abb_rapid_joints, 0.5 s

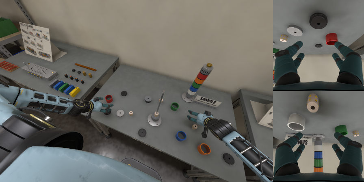R joints 31 50 -60 101 22 -44 -43, 549 -205 99, 65 16 -74, -23 97 0, 80, tips 18 -48 131, 19 48 131, -19 48 131, -19 -48 131. L joints 2 96 -60 120 -28 -21 20, 379 383 96, 66 -12 -74, 17 98 0, 80, tips 18 49 131, 19 -48 131, -19 -48 131, -19 48 131. Torso joints 756. Base. Camera 122 32 710, 57 26 -78, 41 -91 0
T_ROB_R: MoveAbsJ [30.8,50.5,-60.4,101.1,21.9,-44.2,-42.8], vmax, fine, tool0;
T_ROB_R: g_MoveTo 79.7;
T_ROB_R: Set_thumb [18.4,-48.1,131.5];
T_ROB_R: Set_index [18.6,47.8,131.3];
T_ROB_R: Set_middle [-18.6,47.6,131.0];
T_ROB_R: Set_ring [-18.6,-47.6,131.0];
T_ROB_L: MoveAbsJ [2.0,95.6,-59.7,119.9,-27.7,-21.1,20.3], vmax, fine, tool0;
T_ROB_L: g_MoveTo 80.3;
T_ROB_L: Set_thumb [18.3,48.6,131.1];
T_ROB_L: Set_index [18.6,-48.0,131.2];
T_ROB_L: Set_middle [-18.6,-48.5,131.0];
T_ROB_L: Set_ring [-18.6,48.5,131.1];
Set_torso [755.9];
Set_base [0.0,0.0,0.0];

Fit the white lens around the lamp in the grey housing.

T_ROB_R: MoveAbsJ [32.6,45.1,-58.3,82.8,22.0,-37.9,-41.8], vmax, fine, tool0;
T_ROB_R: Set_thumb [18.4,-48.7,130.9];
T_ROB_R: Set_middle [-18.6,48.0,131.0];
T_ROB_R: Set_ring [-18.6,-48.0,131.0];
T_ROB_L: g_MoveTo 80.8;
T_ROB_L: Set_index [18.6,-48.3,131.5];
T_ROB_L: Set_middle [-18.6,-48.1,131.0];
T_ROB_L: Set_ring [-18.6,48.1,131.2];
Set_base [-0.1,-0.1,0.0];
